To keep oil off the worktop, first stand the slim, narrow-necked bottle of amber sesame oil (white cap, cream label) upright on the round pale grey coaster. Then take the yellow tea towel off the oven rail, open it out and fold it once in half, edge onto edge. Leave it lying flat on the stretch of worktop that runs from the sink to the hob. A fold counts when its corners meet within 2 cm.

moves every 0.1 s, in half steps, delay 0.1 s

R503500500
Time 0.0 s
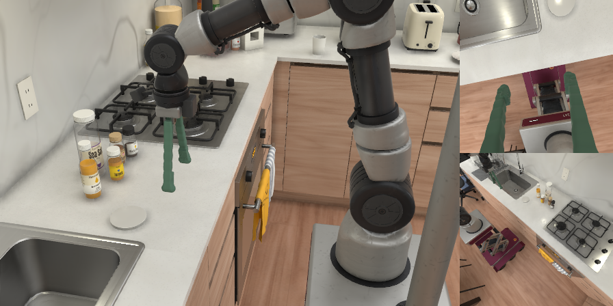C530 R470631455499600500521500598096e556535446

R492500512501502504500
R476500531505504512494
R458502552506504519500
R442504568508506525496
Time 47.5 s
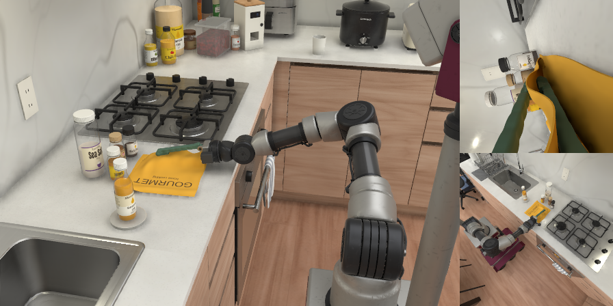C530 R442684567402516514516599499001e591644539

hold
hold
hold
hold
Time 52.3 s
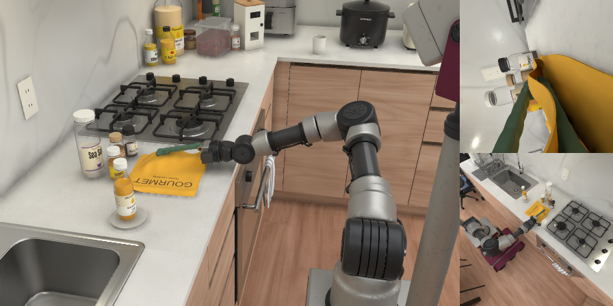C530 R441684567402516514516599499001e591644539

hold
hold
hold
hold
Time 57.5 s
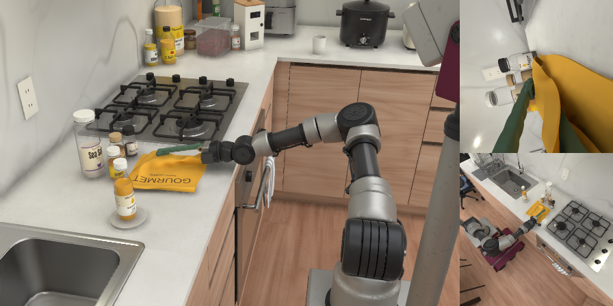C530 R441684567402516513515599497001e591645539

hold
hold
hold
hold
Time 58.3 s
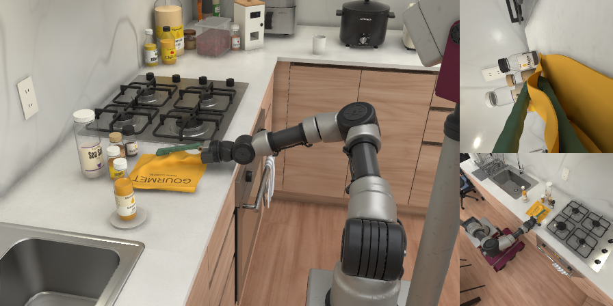C530 R442684567402516513515599497001e591645539

hold
hold
hold
hold
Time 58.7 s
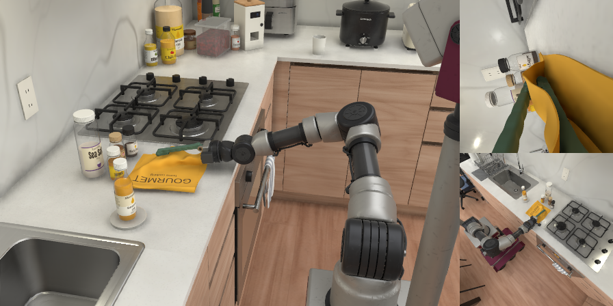C530 R442684567402516513515599497001e591645539

hold
hold
hold
hold
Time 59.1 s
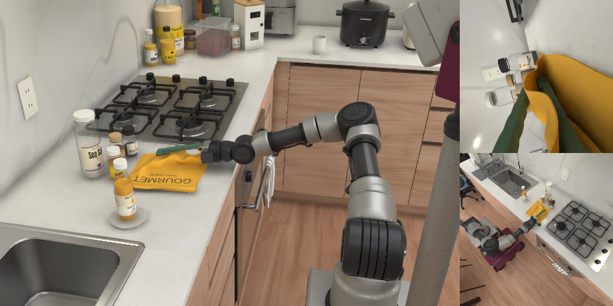C530 R442684567402516514515599497001e591644539

hold
hold
hold
hold
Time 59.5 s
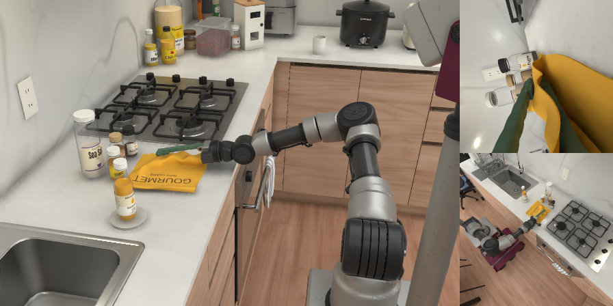C530 R442684567402516513516599497001e591645539

hold
hold
hold
hold
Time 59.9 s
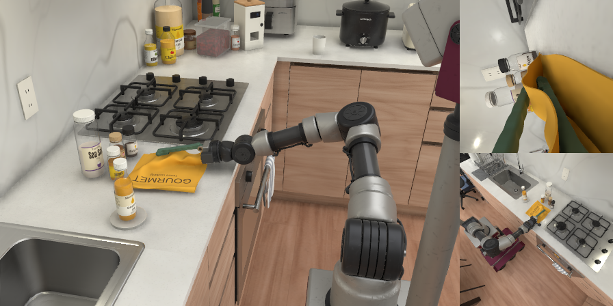C530 R442684567402516514515599497001e591645539

hold
hold
hold
hold
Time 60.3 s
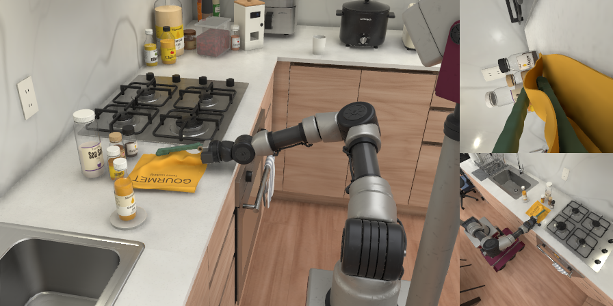C530 R442684567402515513515599497001e591645539

hold
hold
hold
hold
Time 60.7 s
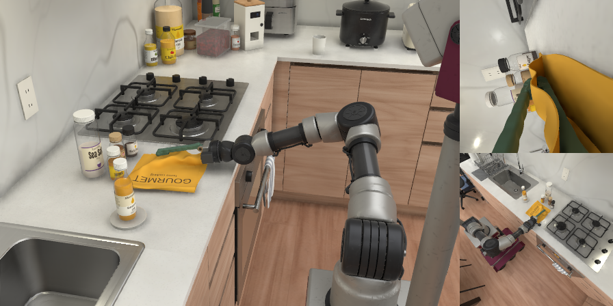C530 R442684567402516513515599497001e591645539

hold
hold
hold
hold
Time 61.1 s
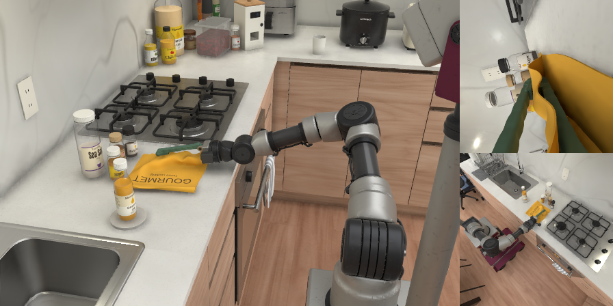C530 R442684567402516514515599497001e591645539

hold
hold
hold
hold
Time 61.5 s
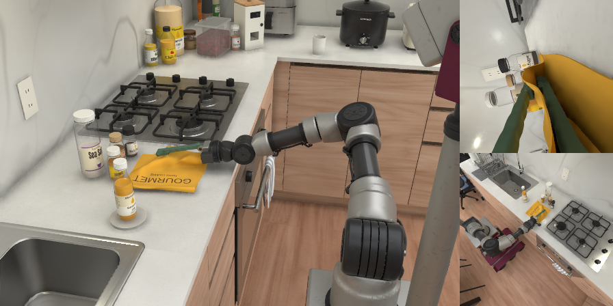C530 R442684567402516513516599497001e591645539

hold
hold
hold
hold
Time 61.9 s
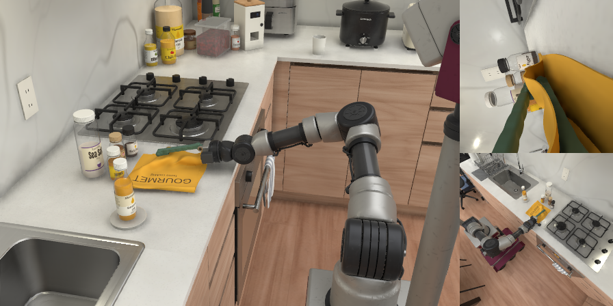C530 R441684567402516513515599497001e591645539

hold
hold
hold
hold
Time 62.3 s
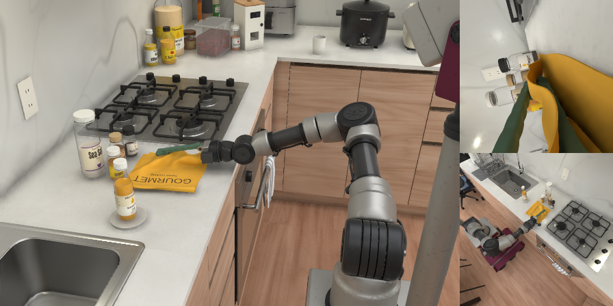C530 R442684567402516513515599497001e591645539

hold
hold
hold
hold
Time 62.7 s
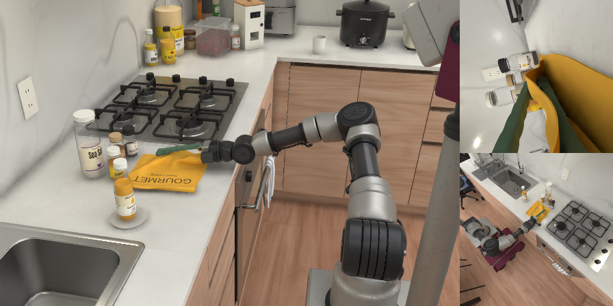C530 R441684567402516513515599497001e591645539

hold
hold
R504498502501500502500
hold
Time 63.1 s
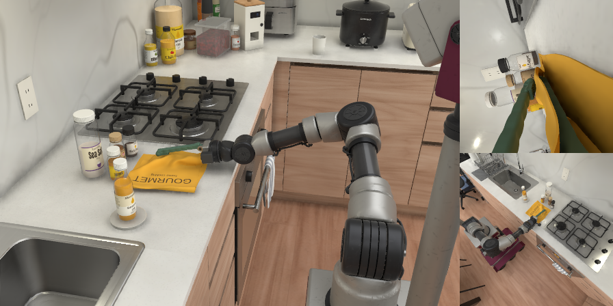C530 R442684567402516513515599498001e591645539

hold
hold
hold
hold
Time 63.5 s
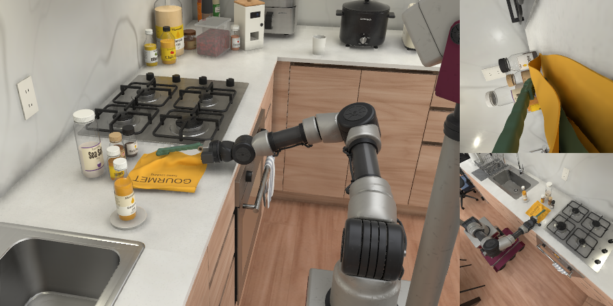C530 R442684567402515513515599498001e591646539

hold
hold
hold
hold
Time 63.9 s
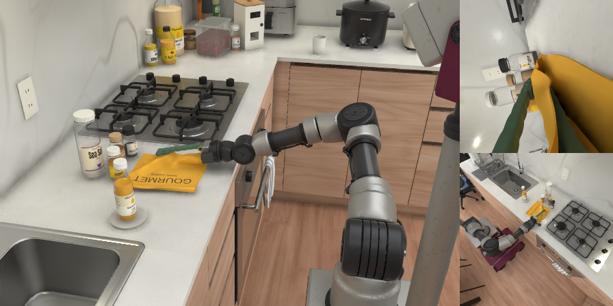C530 R442684567402515513515599498001e591646539

hold
hold
hold
hold
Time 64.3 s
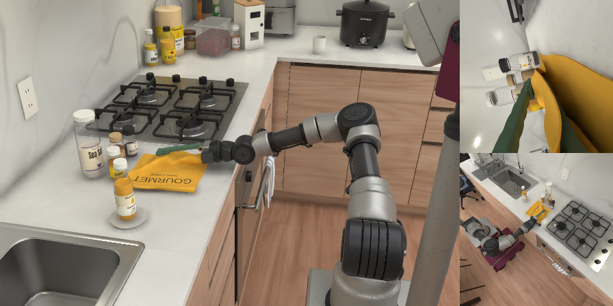C530 R442684567402515514515599498001e591646539

hold
hold
hold
R498476489493500504500
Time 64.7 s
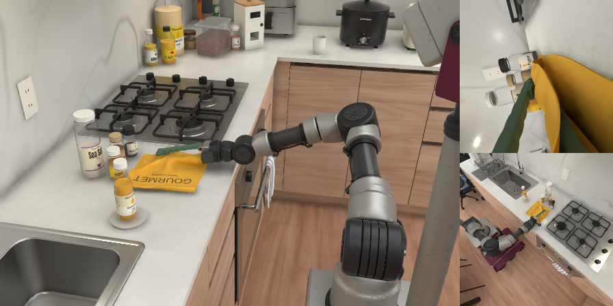C530 R442684567402515513515599498001e591646539

R496450477487502509500
R497436469481504511500
R494428463475504514500
R492432454468502515500
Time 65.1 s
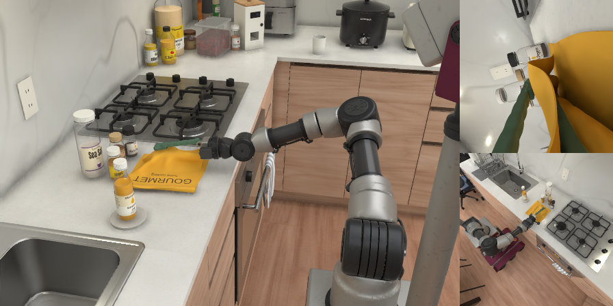C530 R440674562402510514508599487001e590636537

R490434445462502514500
R490444440456502514500
R489450433452500512500
R493464430454500511500
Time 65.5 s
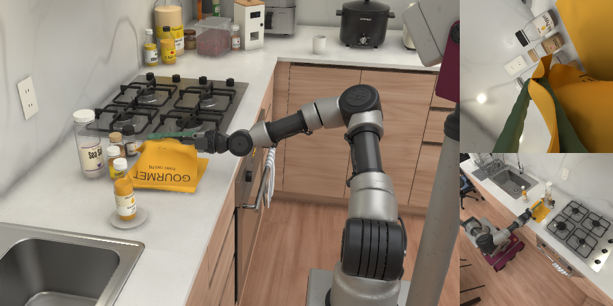C530 R437661550401504514498590457001e589628533

R491476426457500511500e448478495
R492492423461500510500e443488499
R491504426464500507500
R494508434470500505500
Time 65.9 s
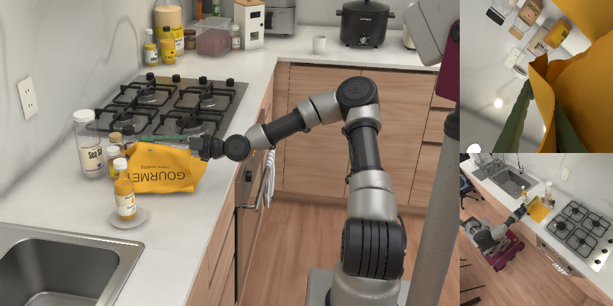C530 R435658533401501514491572431001e584623532

R497506450478500505500
R501500473
hold
R502498499
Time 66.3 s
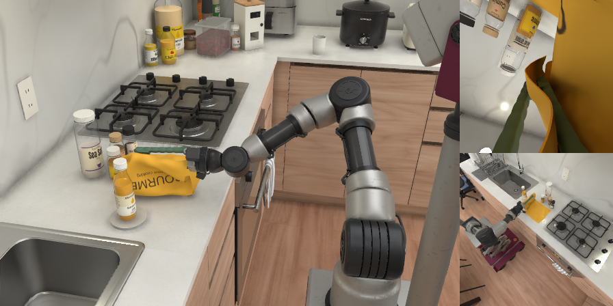C530 R434659524401500514489562423001e581624532

R504498502499500498500
R504498502
R503496500
hold
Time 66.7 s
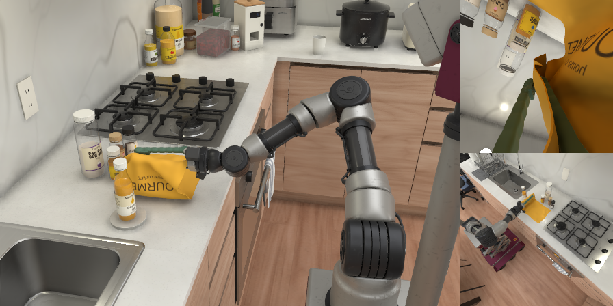C530 R434659525401500514489562422001e582623532

hold
hold
hold
hold
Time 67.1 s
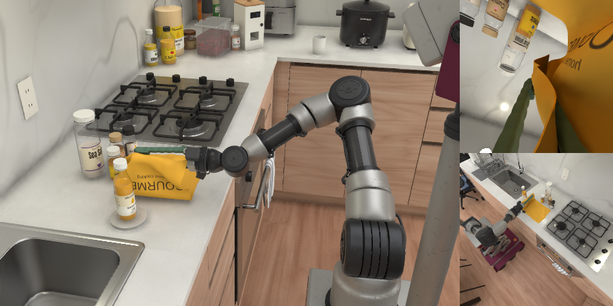C530 R434659525401500514489562422001e582623532

hold
hold
hold
hold
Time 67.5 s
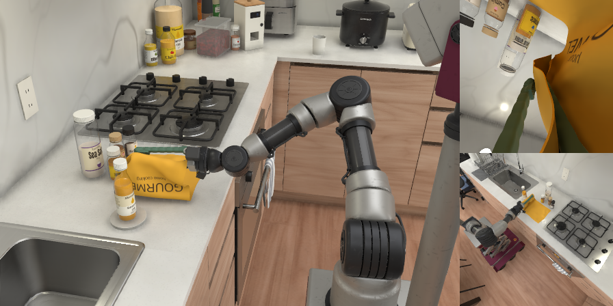C530 R434659525401500514489562422001e582623532

hold
hold
hold
hold
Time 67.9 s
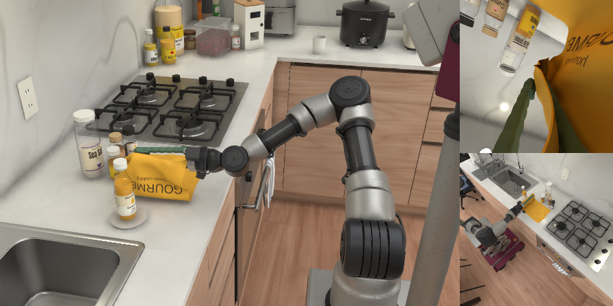C530 R434659525401500514489562422001e581623532

hold
hold
hold
hold
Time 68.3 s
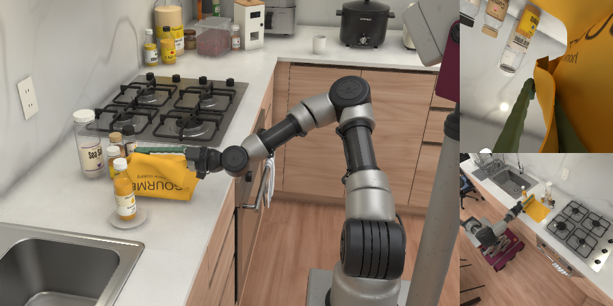C530 R434659525401500514489562422001e582624532

hold
hold
hold
hold
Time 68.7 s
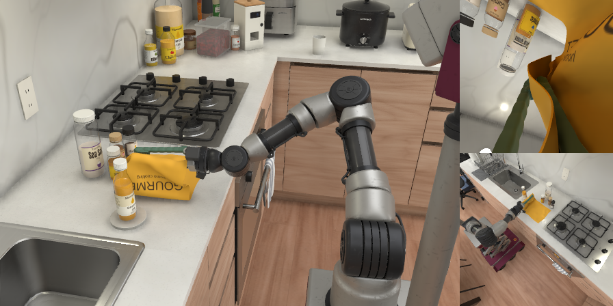C530 R434659525401500514489562422001e582623532

hold
hold
hold
hold
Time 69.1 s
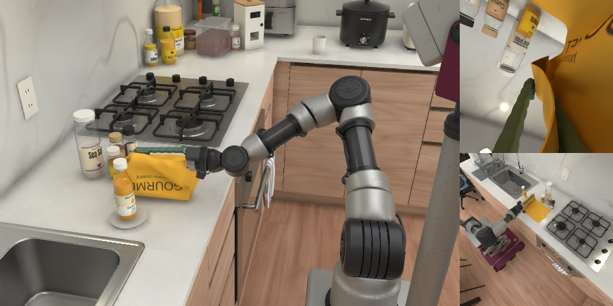C530 R434659525401500514489562422001e582623532

hold
hold
hold
hold
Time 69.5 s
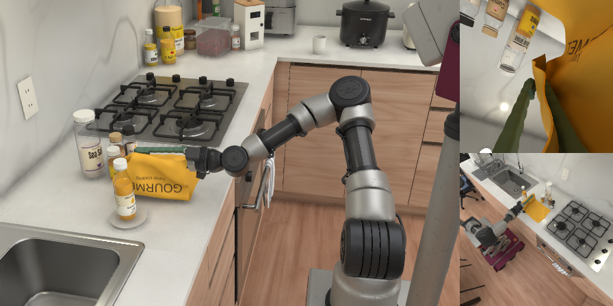C530 R434659525401500514489562422001e582623532

hold
hold
hold
hold
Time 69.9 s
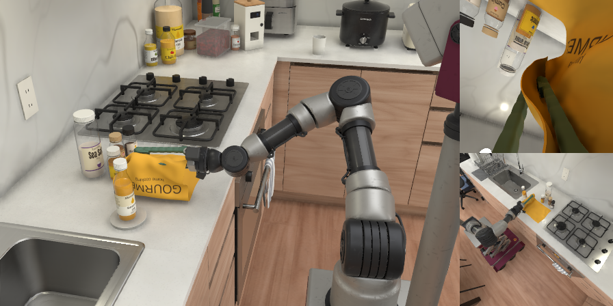C530 R434659525401500514489562422001e582623532

hold
hold
hold
hold
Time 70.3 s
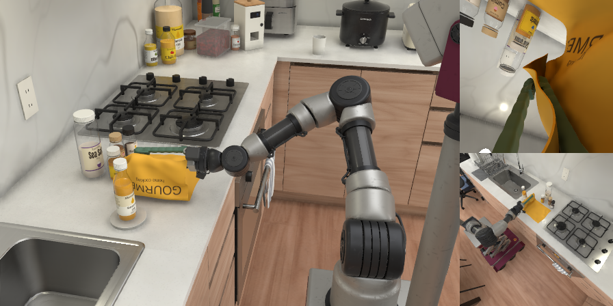C530 R434659525401500514489562422001e582623532

hold
hold
hold
hold
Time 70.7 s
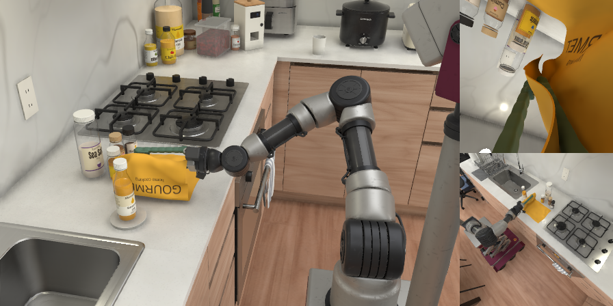C530 R434659525401500514489562422001e581623532

hold
hold
hold
hold
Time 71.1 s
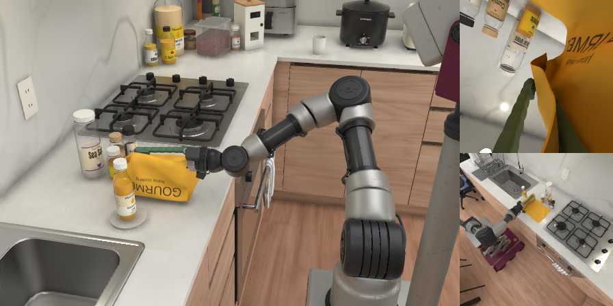C530 R434659525401500514489562422001e582623532

hold
hold
hold
hold
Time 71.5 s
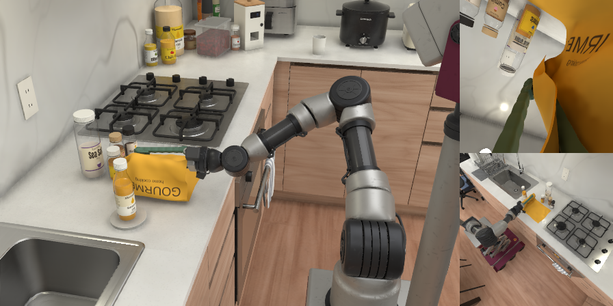C530 R434659525401500514489562422001e582623532

hold
hold
hold
hold
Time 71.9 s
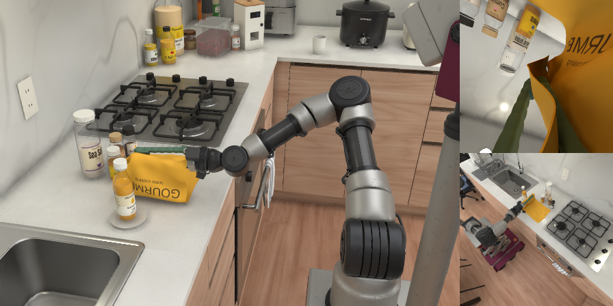C530 R434659525401500514489562422001e582623532

hold
hold
hold
hold
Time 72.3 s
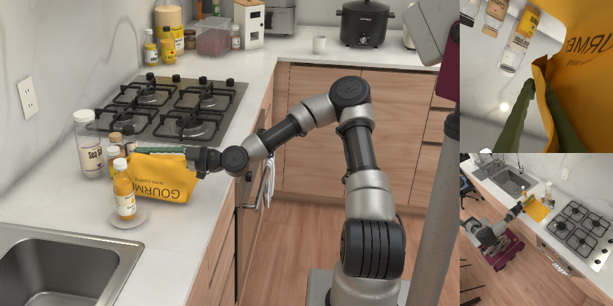C530 R434659525401500514489562422001e582623532

hold
hold
hold
hold
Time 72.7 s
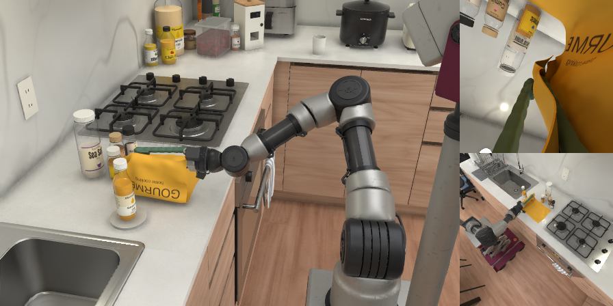C530 R434659525401500514489562422001e582623532

hold
hold
hold
hold
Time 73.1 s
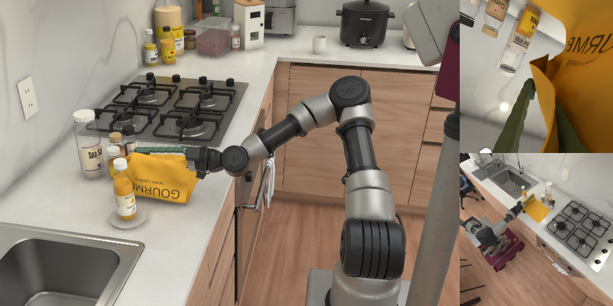C530 R434659525401500514489562422001e582623532

hold
hold
hold
hold
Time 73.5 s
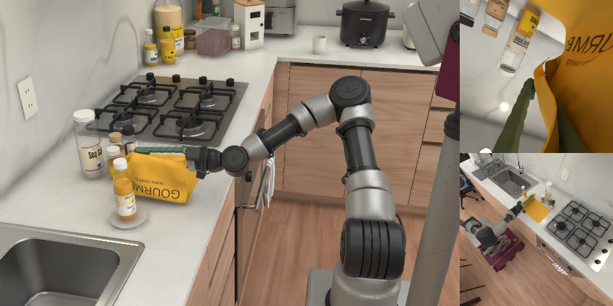C530 R434659525401500514489562422001e582623532

hold
R503504521517502498500
R502512543533502495500
R503516556542502493500
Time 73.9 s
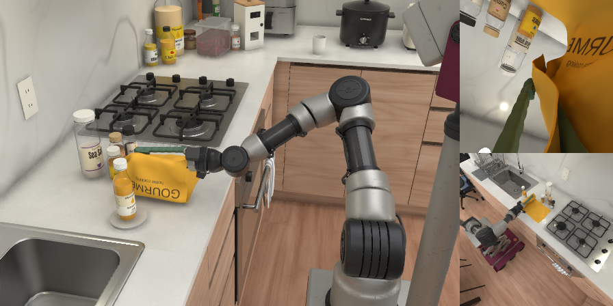C530 R433660529401500515490571431001e581623532

R505518561545504491500
R505520561545504491500
R507522563545504491500
R507526560540504492500
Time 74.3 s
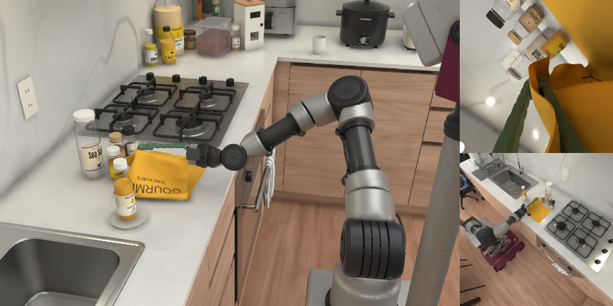C530 R434664541401501517493589455001e581624532

R507526557536502490500
R507524554532502491500e467520510
R507524554530500492500e468524512
R509526553528500492500
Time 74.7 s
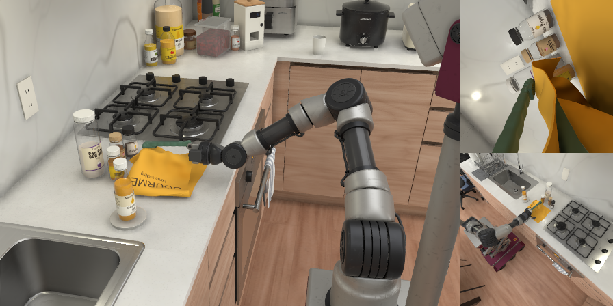C530 R435670553402503518499598480001e580627533

R510526549523500490500
R510524539516500491500
R510524531512500492500
R517524523506500492500
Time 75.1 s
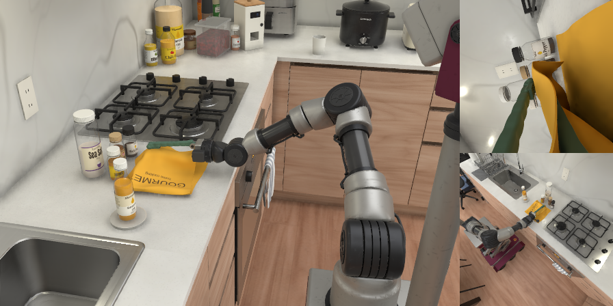C530 R437677564402507518507600497001e581631535

R521522516502502493500
R525520510499502493500
R526518509498500494500
R526514506499498496500
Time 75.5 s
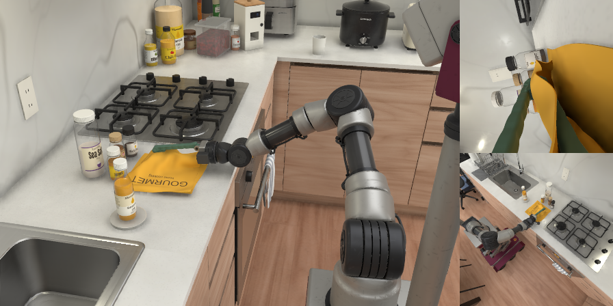C530 R440681566403512519512599498001e584631535

R525514505499500496500
R515508503499500496500
hold
R503498500
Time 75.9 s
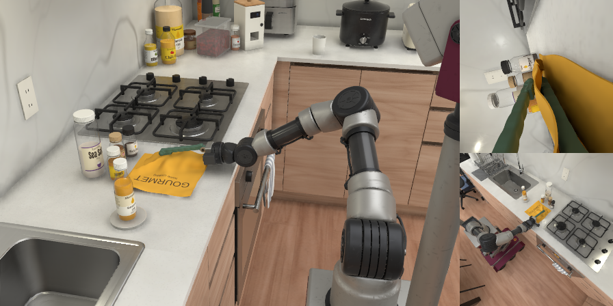C530 R444684567403515518515599497001e587632535

hold
hold
hold
hold
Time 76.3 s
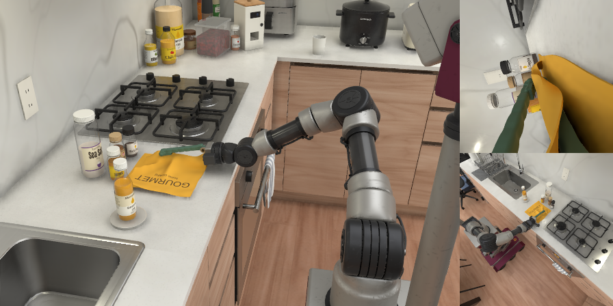C530 R444684567403515519515599497001e587632535

hold
hold
hold
hold
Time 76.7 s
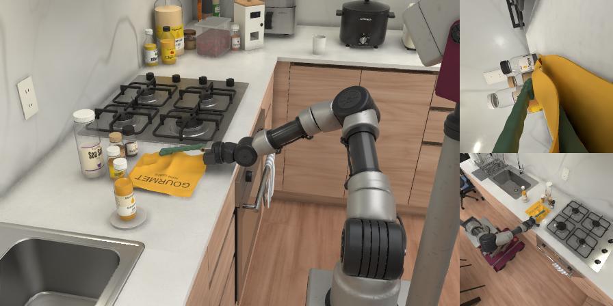C530 R444684567403515519515599497001e587632535

hold
hold
hold
hold
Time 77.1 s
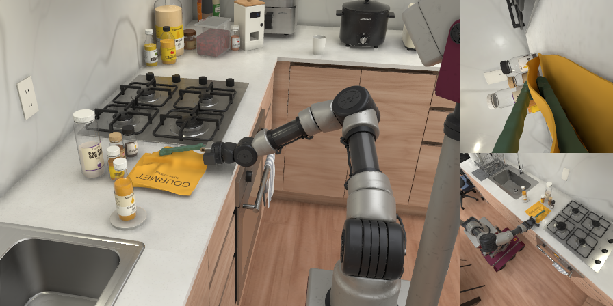C530 R444684567403516519515599497001e587632535

hold
hold
hold
hold
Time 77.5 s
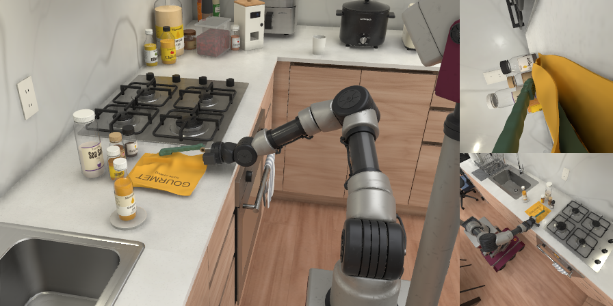C530 R444684567403515519515599497001e587632535

hold
hold
hold
hold
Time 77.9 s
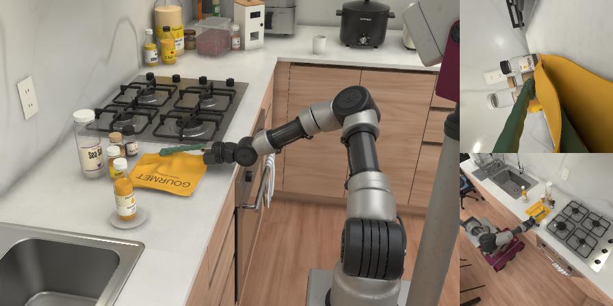C530 R444684567403515519515599497001e587632535

hold
hold
hold
hold
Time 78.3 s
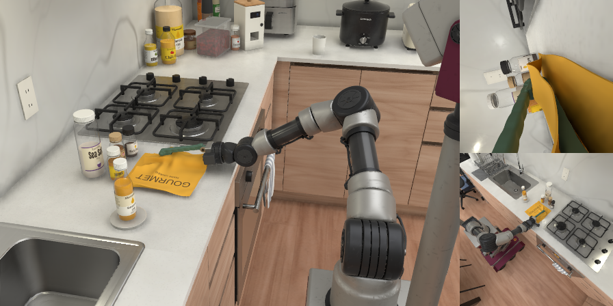C530 R444684567403515519515599497001e587632535

hold
hold
hold
hold
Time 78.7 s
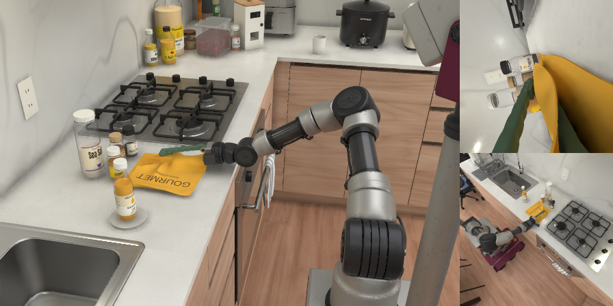C530 R444684567403515519515599497001e587632535

hold
hold
hold
hold
